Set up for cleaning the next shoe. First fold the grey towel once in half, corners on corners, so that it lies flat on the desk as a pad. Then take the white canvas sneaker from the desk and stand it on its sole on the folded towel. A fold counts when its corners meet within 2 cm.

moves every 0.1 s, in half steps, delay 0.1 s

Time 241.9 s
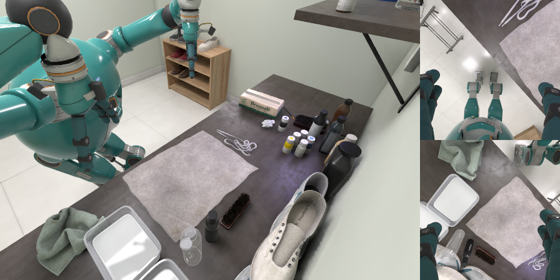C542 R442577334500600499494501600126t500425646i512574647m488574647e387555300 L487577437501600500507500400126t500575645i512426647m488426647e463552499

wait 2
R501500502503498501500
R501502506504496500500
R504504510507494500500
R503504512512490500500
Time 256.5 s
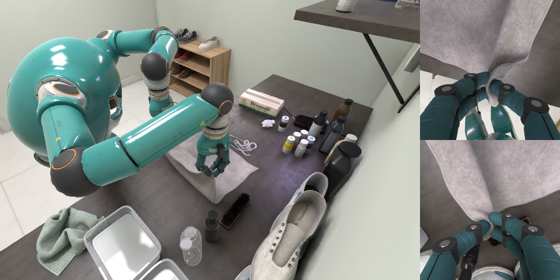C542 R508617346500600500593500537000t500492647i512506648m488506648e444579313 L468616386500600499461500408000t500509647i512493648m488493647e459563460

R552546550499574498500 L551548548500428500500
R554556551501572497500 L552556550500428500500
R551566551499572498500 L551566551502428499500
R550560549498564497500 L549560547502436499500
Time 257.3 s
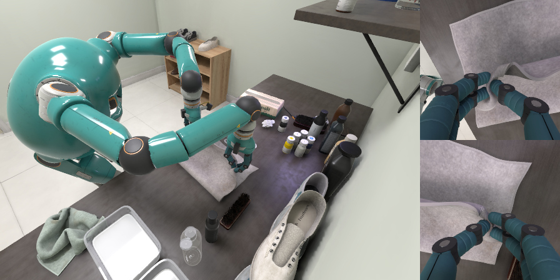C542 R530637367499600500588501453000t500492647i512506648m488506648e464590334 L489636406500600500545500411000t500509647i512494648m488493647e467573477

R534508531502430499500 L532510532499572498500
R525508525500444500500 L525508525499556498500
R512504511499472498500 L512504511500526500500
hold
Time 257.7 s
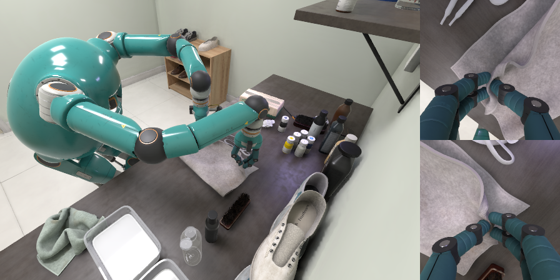C542 R537640373499600500600501498000t500492647i512506648m488506647e469591344 L496639413500600500500500400000t500509647i512494648m488494647e468576482

hold
L500500500
hold
R500500500
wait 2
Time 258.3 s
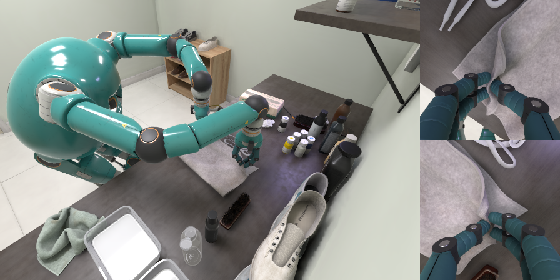C542 R537640373500600500600500499000t500492647i512506648m488506647e469591343 L496639413500600500499500400000t500509647i512494648m488494647e468576482

hold
hold
L500500500500502500500
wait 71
Rt500513493i500489495m500491495 Lt500486494i500511495m500509496
Rt500502497i500500498m500502498 Lt500497497i500500498m500498499
Rt500484499i500517500m500518500 Lt500515499i500483499m500483500
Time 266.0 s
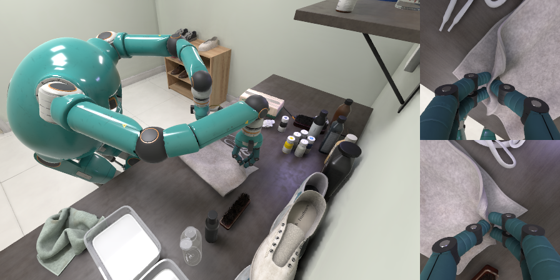C542 R537640373500600500600500499000t500492647i512506648m488506647e469591343 L496639413500600500499500400000t500509647i512493648m488493647e468576482

Rt500480499i500524499m500525500 Lt500520499i500477499m500479500
Rt500476500m500525500 Lt500524500m500479500
Ri500516499m500515499 Li500484500m500484500
Lm500491499
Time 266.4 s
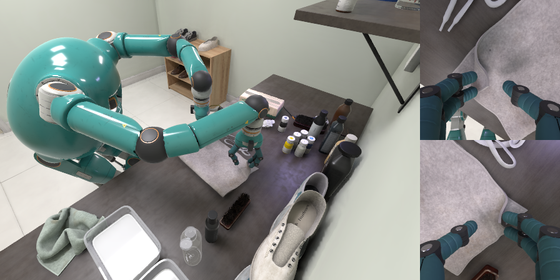C542 R537640373500600500600500499040t500471646i512527647m488529647e469591343 L496639413500600500498500400039t500529646i512473647m488473647e468576482

Rm500502500
Ri500502500
hold
R500496500 L500494500
R500480500 L500480500
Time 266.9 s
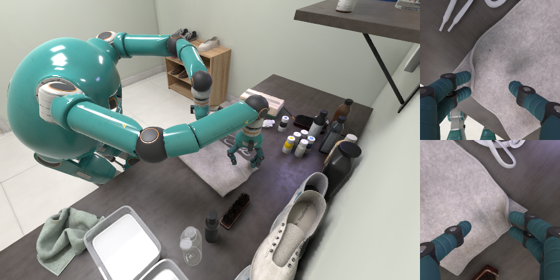C542 R537640373500600500600500499050t500466646i512533646m488533647e469591343 L496639413500600500498500400050t500534646i512467647m488467646e468576482

R500462500 L500464500
R500452500 L500454500
R500456500 L500454500
R500474500 L500472500
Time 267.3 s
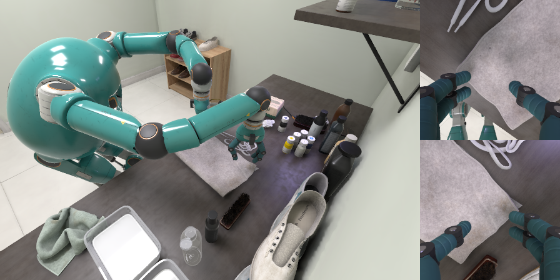C542 R537632373501600500600499499050t500466646i512533646m488533647e469587344 L496631413500600500498500400050t500534646i512467647m488467646e468572482

hold
hold
hold
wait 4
R496522500t500497500i500503500m500503500 L501524506
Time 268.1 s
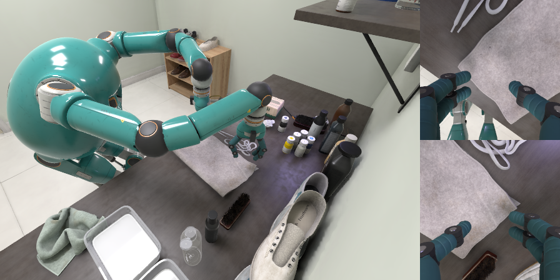C542 R537630373500600500600500499050t500466646i512533646m488533647e469586344 L496629413500600500499500400050t500534646i512467647m488467646e467571482

R494546501t500488500i500512500m500511500 L503546512
R493560500t500482500i500518500m500518500 L505558516
R494556501i500516500 L505556516
R494552501 L502552515
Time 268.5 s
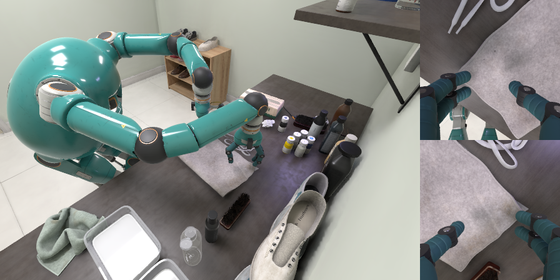C542 R536639373500600500600500499074t500453646i512545647m488545647e468590343 L497638416500600500499500400050t500534646i512467647m488467646e468575483

R496544500e496514493 L503544512
R497526499 L503526508
R499502498 L501504502
R500474500 L501480502
